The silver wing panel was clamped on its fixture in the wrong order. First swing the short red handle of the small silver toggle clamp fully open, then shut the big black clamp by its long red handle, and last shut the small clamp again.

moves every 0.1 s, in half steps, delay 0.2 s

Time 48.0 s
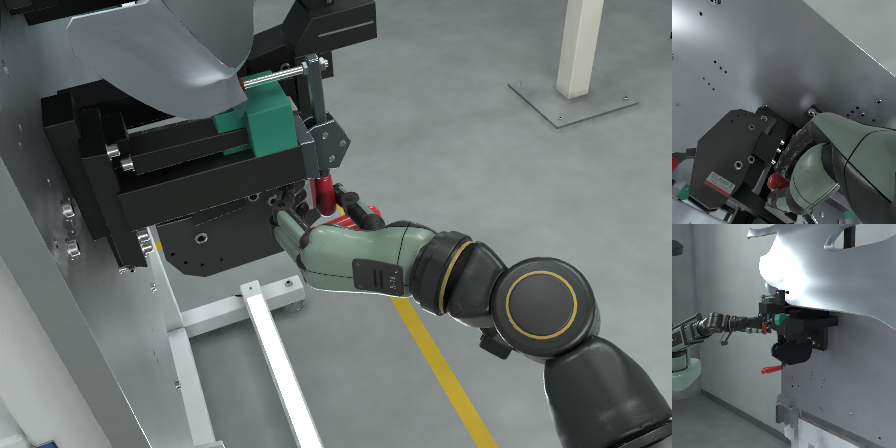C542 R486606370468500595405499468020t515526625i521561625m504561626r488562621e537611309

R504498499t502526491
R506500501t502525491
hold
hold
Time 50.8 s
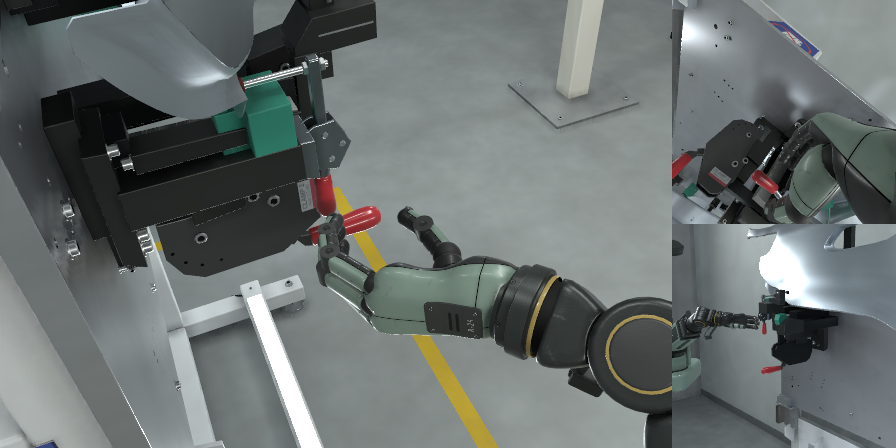C542 R500603355467500595406509468046t515516624i521577625m504577626r488578622e549608295

R555474505502500491500t500498500i500501500m500501500r500502500
R556474509502500493500t500495500i500505500m500505500r500505500
R556472511504500493500t500498500i500502500m500502500r500501500
R552474512502502493500t500495500i500505500m500505500r500504500
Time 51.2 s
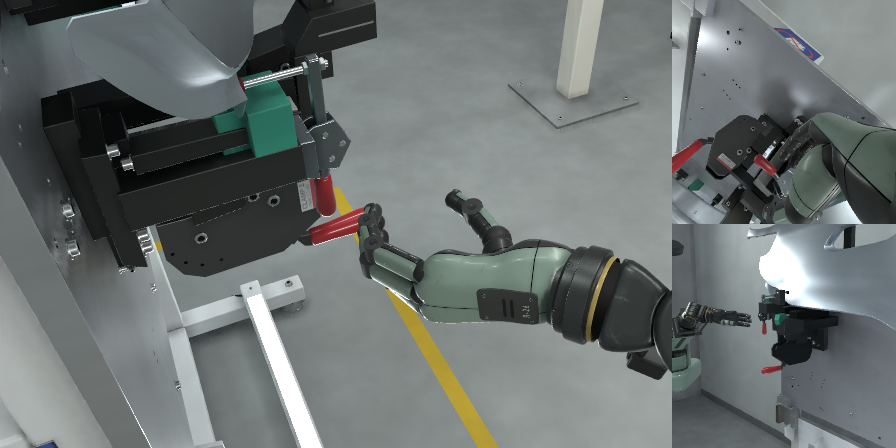C542 R510600355467501594407515467054t515512624i521581625m504581626r487582622e556604295

R546476513502502493500t500493500i500506500m500507500r500506500
R538478511t500491500i500509500m500510500r500510500
R527484510501500496500t500489500i500511500m500510500r500511500
Rt500489500i500511500m500511500r500511500
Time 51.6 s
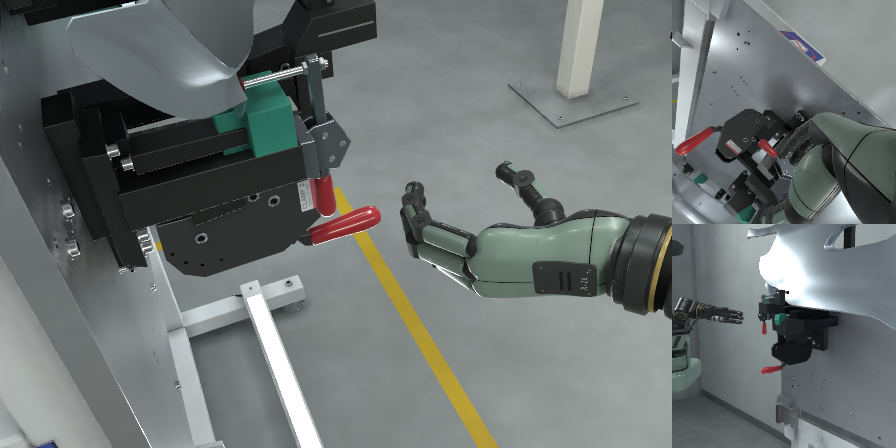C542 R519595357467500595407519468064t515507624i521586626m504587626r487587622e563600296

Rt501489499i500510499m500511499r500511500
Rt501491498i500508498m500510499r500510500
R498500500i500505499r500506500
Rt500497499
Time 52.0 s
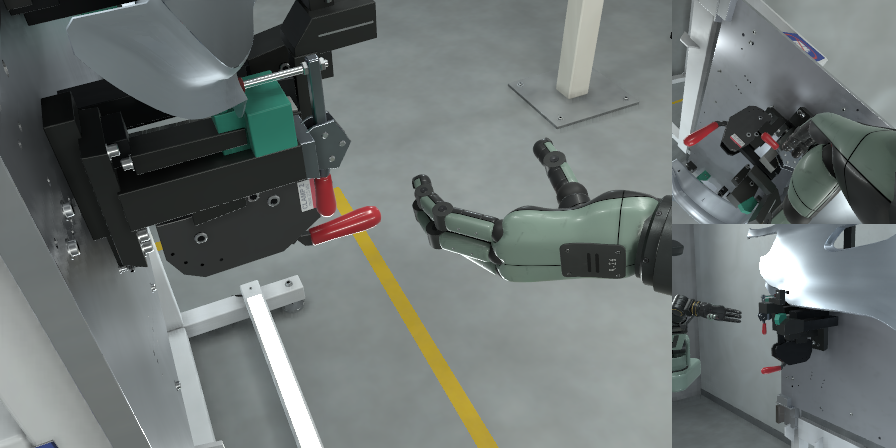C542 R522593358467500594408521468092t515493624i521601625m504600626r487601622e565598298

hold
hold
hold
hold
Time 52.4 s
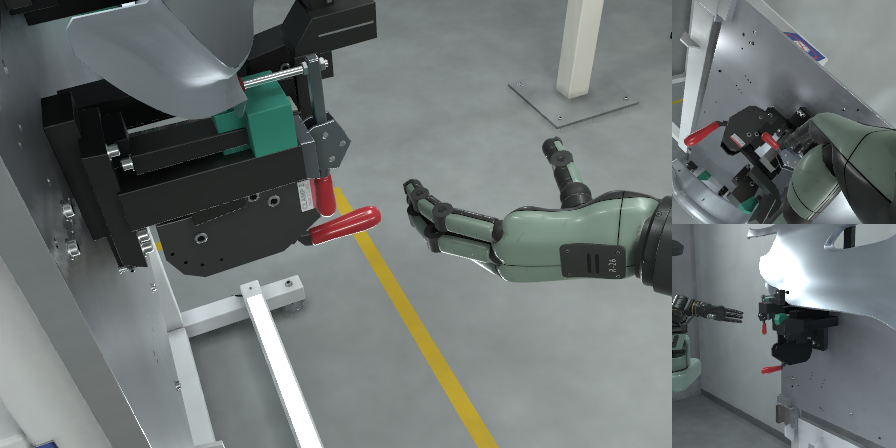C542 R522594358467500595408521468096t515488623i521606624m504606625r487607622e565598298

hold
hold
hold
hold
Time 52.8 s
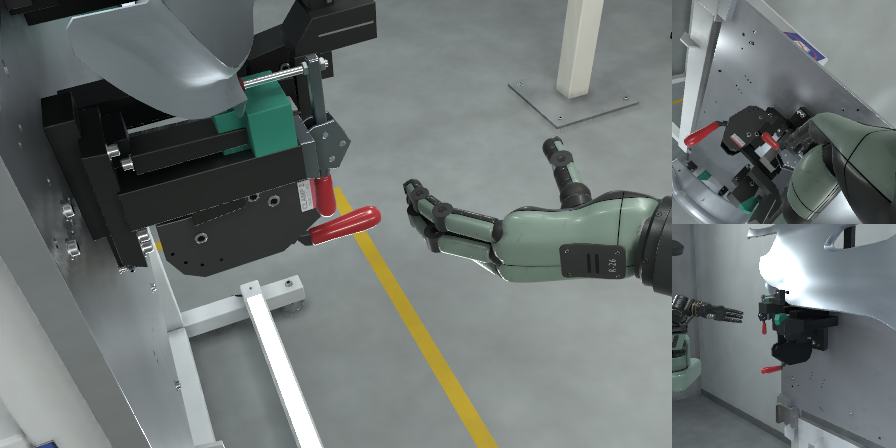C542 R522594358467500595408521468096t515488623i521606624m504606625r487607622e565598298

hold
hold
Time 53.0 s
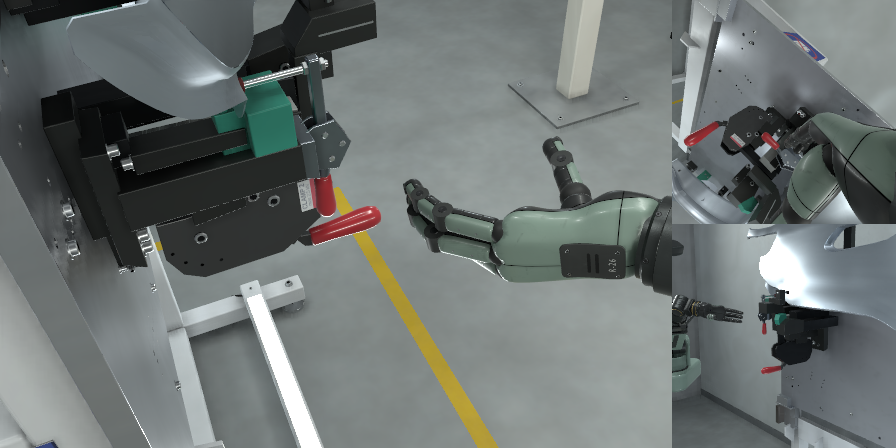C542 R522594358467500595408521468096t515488623i521606624m504606625r487607622e565598298

hold
hold
hold
hold
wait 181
done
